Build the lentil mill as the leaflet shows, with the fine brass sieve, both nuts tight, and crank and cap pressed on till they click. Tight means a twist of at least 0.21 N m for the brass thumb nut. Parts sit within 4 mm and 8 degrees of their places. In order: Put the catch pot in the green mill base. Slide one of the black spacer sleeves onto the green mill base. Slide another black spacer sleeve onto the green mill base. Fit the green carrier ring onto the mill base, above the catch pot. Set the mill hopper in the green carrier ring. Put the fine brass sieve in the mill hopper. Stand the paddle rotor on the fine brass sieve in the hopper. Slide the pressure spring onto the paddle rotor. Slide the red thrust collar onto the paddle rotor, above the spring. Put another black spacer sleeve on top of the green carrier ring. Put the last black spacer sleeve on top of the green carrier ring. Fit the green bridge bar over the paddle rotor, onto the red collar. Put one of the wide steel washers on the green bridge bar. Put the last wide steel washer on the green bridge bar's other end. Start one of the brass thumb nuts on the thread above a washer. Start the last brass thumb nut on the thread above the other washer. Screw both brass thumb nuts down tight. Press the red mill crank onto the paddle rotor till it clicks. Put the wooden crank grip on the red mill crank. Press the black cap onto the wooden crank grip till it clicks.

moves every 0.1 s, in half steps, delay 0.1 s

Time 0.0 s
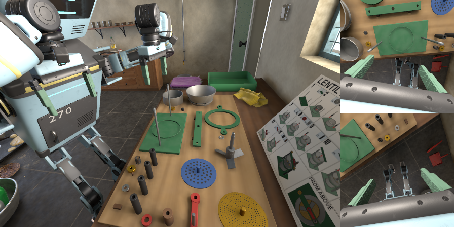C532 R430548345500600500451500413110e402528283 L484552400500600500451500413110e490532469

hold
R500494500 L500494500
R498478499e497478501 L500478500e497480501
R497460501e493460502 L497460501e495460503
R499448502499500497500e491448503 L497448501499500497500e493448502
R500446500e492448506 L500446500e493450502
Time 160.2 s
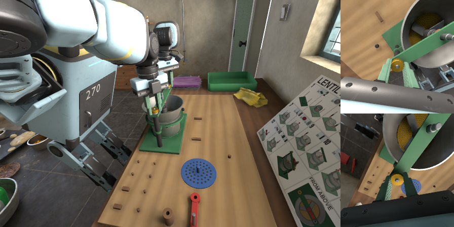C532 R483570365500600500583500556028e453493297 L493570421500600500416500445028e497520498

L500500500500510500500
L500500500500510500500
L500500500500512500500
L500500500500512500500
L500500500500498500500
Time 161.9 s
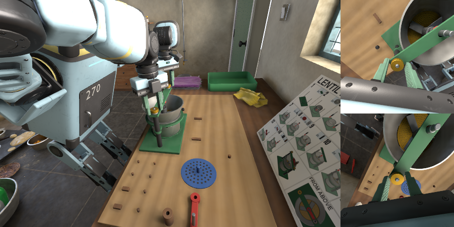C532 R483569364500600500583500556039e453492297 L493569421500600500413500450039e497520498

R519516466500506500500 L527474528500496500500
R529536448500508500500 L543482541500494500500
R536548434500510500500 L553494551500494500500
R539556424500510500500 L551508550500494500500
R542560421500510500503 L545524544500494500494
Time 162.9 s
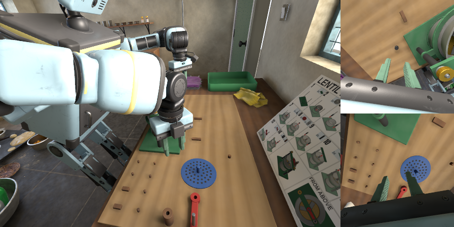C532 R500591332499600500590501543042e447508283 L511579438500600500419500442033e491526513

R540562422500510500500 L499604497500492500500e501548496
R539550431499510497500e498552487 L501590498499492497500e499540496
R530546438498508499500 L499578502500494500500
R523532455500506500500 L499554502500496500500
R515520473501504498500 L500534500
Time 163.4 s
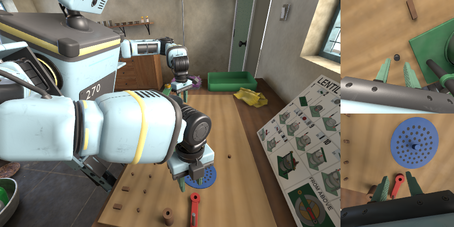C532 R510606313499600500594501535042e447520280 L511604438500600500423500436033e491538511

R506510489 L502516501
hold
hold
hold
R500512500 L500500500
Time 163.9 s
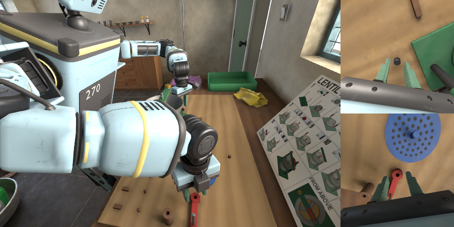C532 R512608309500600500594500533042e447521280 L511609438500600500423500436033e491540511

R499524502
R499528502
R501522503
R500512500
R500504500
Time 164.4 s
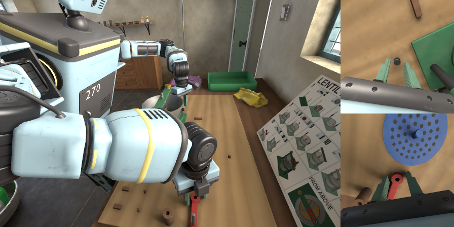C532 R512614310500600500594500533042e448524281 L511609438500600500423500436033e491540511

hold
R500500500499500502460
R500500500499500502460
R500500500500500500467
hold
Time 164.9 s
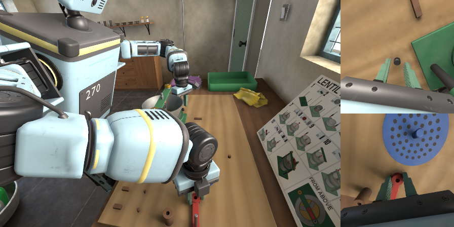C532 R512614310499600500594501533027e449524281 L511609438500600500423500436033e491540511

R500498500
R499488502
R499476504
R496462513
R493452527
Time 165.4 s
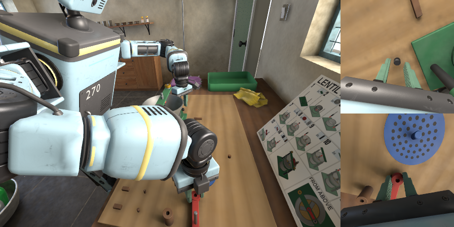C532 R511610310500600500594500533027e448523280 L511609438500600500423500436033e491540511

R490438543
R487426553
R483416560e503450511
R480416563e503450516
R480414563
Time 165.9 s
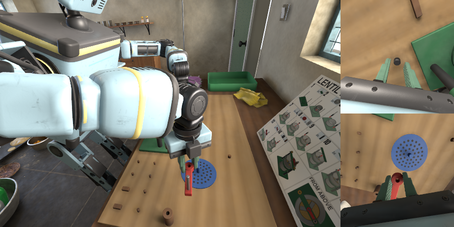C532 R508592323500600500594500533027e447514281 L511609438500600500423500436033e491540511

R480414563
R480414563
R481418565
R481424572
R478432581e518454542
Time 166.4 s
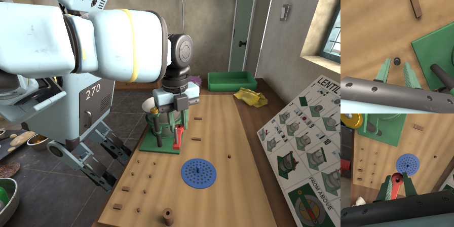C532 R503569340500600500594500533027e448502286 L511609438500600500423500436033e491540511

R476448589e522454549
R473462596e527464553
R472478600e532474557
R471490602e536478564
R472498600e535480568
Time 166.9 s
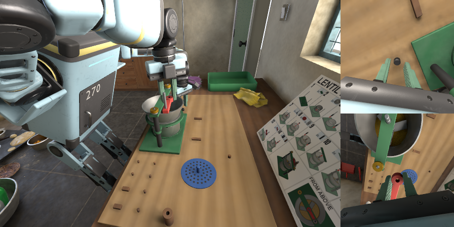C532 R496558365500600500594500533027e455492299 L511609438500600500423500436033e491540511

R472502600
R474508593
R476512581
R484514558
R488514536
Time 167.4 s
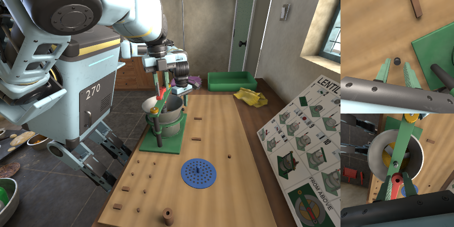C532 R489560389500600500594500533027e463488317 L511609438500600500423500436033e491540511

R494508517
R498502506
hold
hold
R500502500500502500500
R500504500500506500500
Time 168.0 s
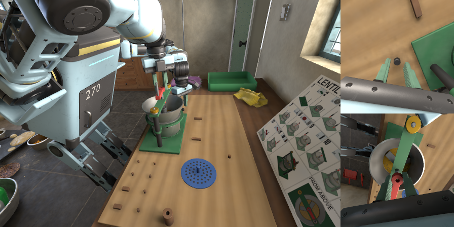C532 R488562393500600500594500533027e465489321 L511609438500600500423500436033e491540511

R499506502500508500500
R499506502500510500500
R499506502500508500500
R500508500
R500510500
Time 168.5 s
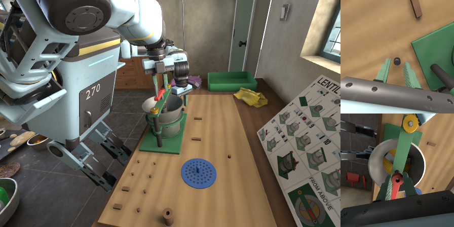C532 R488563393500600500596500526027e465489322 L511609438500600500423500436033e491540511

R500510500
R500510500
R500510500
R500510500
R500510500
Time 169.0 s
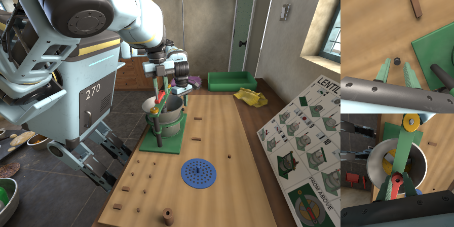C532 R488566393500600500596500526027e466490322 L511609438500600500423500436033e491540511

R500510500
R500512500
R500514500
R500512500500500500500
R500500500
hold
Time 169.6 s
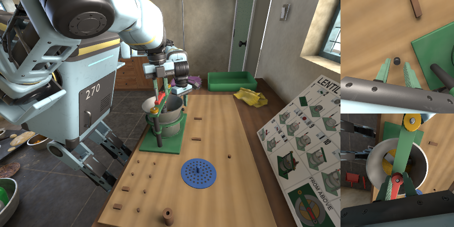C532 R488567393500600500597500526027e467490322 L511609438500600500423500436033e491540511

hold
hold
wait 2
R502498501
R502496501
hold
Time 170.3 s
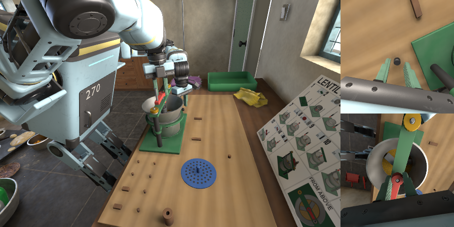C532 R488567393499600500596500526027e467490322 L511609438500600500423500436033e491540511

R500496500
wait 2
R500500500
R500502500500500500514
R500502500500500500512
R500500500
hold
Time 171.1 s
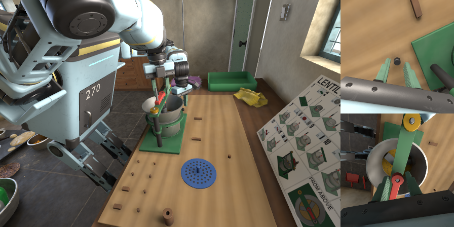C532 R488567393500600500596500526039e467491322 L511609438500600500423500436033e491540511

R500496500 L500502500
R500482500 L500512500
R503468497 L500522500
R513462487 L500524500500502500500
R526468473 L500520500500502500467
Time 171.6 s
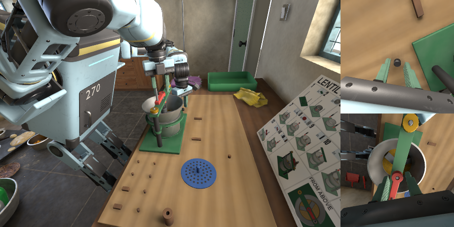C532 R488564393500600500596500526039e466489322 L511611438500600500423500436033e491541511

R544478453
R558490437500498500500
R562504423 L503500499
R558516418500498500500
R547526414500498500500 L500500500
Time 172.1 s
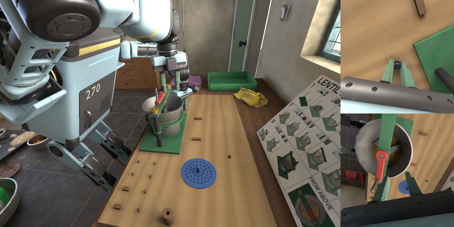C532 R500559380499600500596500527039e463491313 L511614438500600500423500436017e491542511

R535534410498498499500
R523544409498498499500
R512548411e475526446 L500498500
R503552411500498500500e472528445 L500480500
R499552411e467526445 L500458500
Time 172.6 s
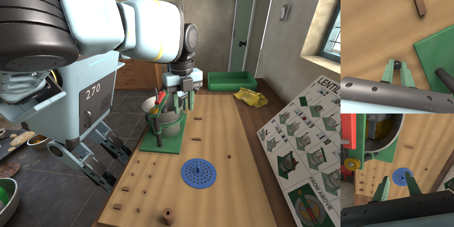C532 R508569356499600500596501529039e459499299 L511614438500600500423500436017e491542511

R489554410500498500500 L500434500
R485550411 L499418497
R478548411500498500500 L501408492
R474548412 L501406484
R471548413498498499500 L505410470
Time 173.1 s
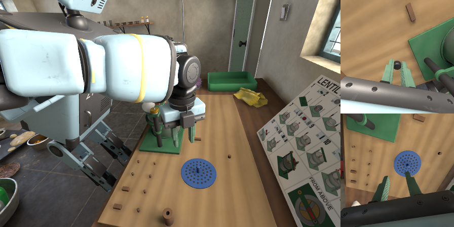C532 R505583332499600501595501531039e448508284 L511596437500600500423500436017e491534512

R469548412 L509408459e520452462
R469548414500498500500 L510408449
R469546414 L510408444
R469546421500498500500 L510410442
R476538431 L510410444
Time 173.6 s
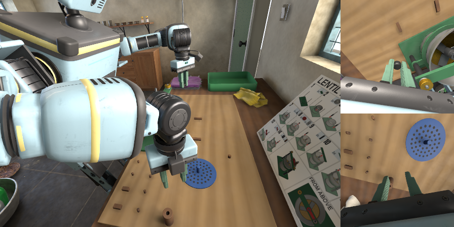C532 R498594311499600500595501532039e434516272 L513573428500600500423500436017e496522501

R483528448e468524483 L508418450
R488518467e478518489 L508428456
R495508484e489508494 L507446466
L502468480
R502496501 L503480490
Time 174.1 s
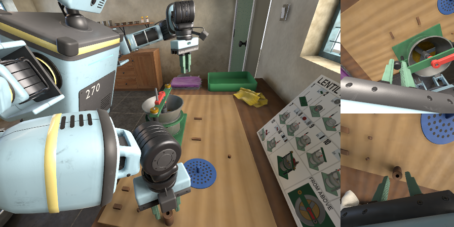C532 R493602297499600500594500533039e426521268 L515552414500600500423500436017e499512487

hold
hold
hold
R500520500
R500540500
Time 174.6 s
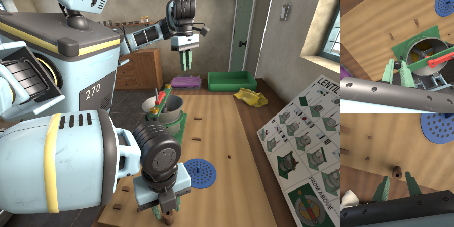C532 R493602297500600500594500533039e426521268 L515548412500600500423500436017e499511486

R501546498
R501536498
R500520500
hold
hold
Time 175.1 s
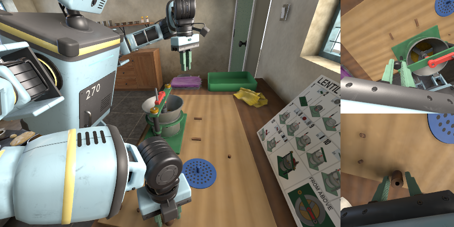C532 R493611296499600500594501533039e428525268 L515548412500600500423500436017e499511486

R500500500500498500461
hold
hold
hold
R500496500
R500480500
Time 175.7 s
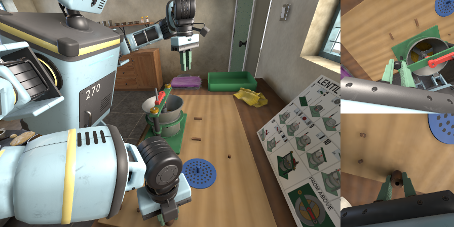C532 R493611296499600500594500534024e428525268 L515548412500600500423500436017e499511486

R499458502
R499438502
R500422506e486468498
R498412520
R496410539500500500500
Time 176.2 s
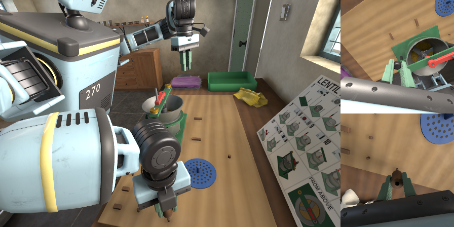C532 R493599297500600500594500534024e425520268 L515548412500600500423500436017e499511486

R494412551
R496410558
R495410561e516458516
R492412563e517454518 Le499496502
R492412563
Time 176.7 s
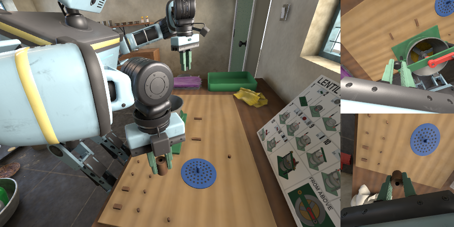C532 R492574310500600500594500534024e426511270 L515548412500600500423500436017e499511486

R494410565
R492418569
R494422576
R493436586e535448543
R490450596
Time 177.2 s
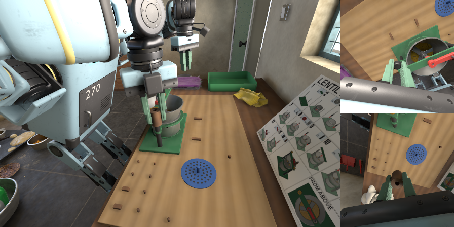C532 R490552328500600500594500533024e432499276 L515548412500600500423500436017e499510486

R488470601
R490484604
R489496606
R490502608e549470568
R491508600e545474569
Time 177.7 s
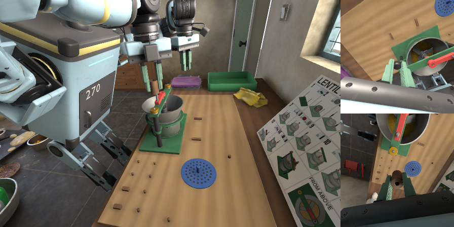C532 R487544355500600500594500533024e445488291 L515548412500600500423500436017e499510486

R491510585e537480560
R495514561
R498514539
R498510518
hold
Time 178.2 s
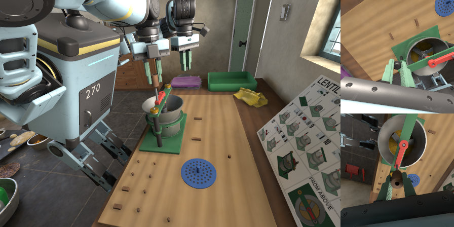C532 R485547376500600500594500534024e454484305 L515548412500600500423500436017e499510486

hold
hold
R501502498
R501506496498502499500
R499510496
R499510497498500499500
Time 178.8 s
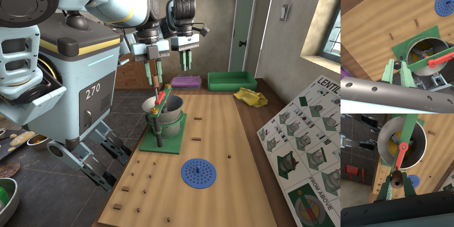C532 R485548376500600500594500533024e454484306 L515548412500600500423500436017e499510486

R500508500
R500508500
R500508500
R500508500
R500506500
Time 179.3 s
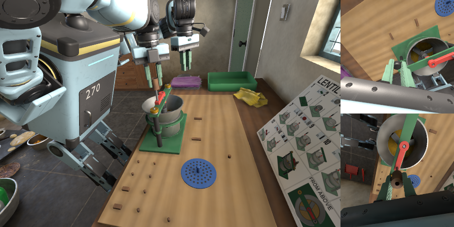C532 R485550376500600499594500533024e455485306 L515548412500600500423500436017e499510486

hold
hold
hold
R500516500
R500534500
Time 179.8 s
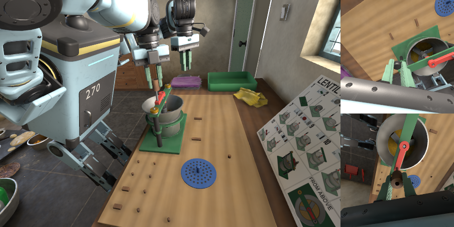C532 R485551376500600499594500533024e455485306 L515548412500600500423500436017e499510486

R498542499
R500538500
R500530500
R500522500500500500514
R500512500500500500513
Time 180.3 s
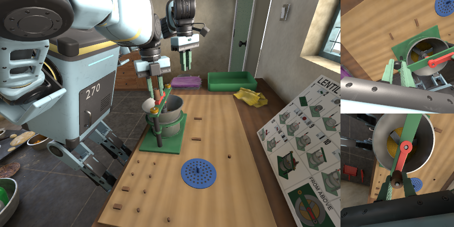C532 R485561376500600499594500533024e458489306 L515548412500600500423500436017e499510486

hold
hold
R498498499
R501488498
R502478494
R510476482
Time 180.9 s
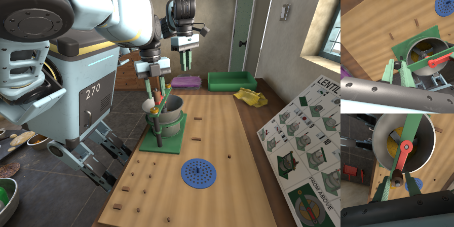C532 R485560375500600499594500533037e458489306 L515548412500600500423500436017e499510486

R518478464 L499500497
R530476440 L490494486
R540472422500500500540 L478488472
R542472415500500500540 L461484452
R537476417500500500540e469508460 L449484437
